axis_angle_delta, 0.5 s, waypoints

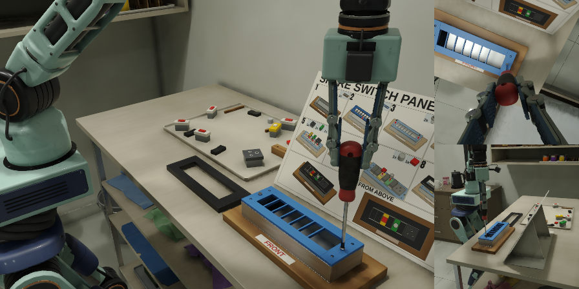R 393 -520 255, 1 0 -100, 60 -80 0, 31. Base. Camera -73 -866 545, 49 76 -44, 82 -56 -6

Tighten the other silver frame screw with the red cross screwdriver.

position: 0.4 -0.4 -0.3; rotation: 0.00 0.00 -1.00 66.6; gripper: 2.2
base: 0.0 0.0 0.0
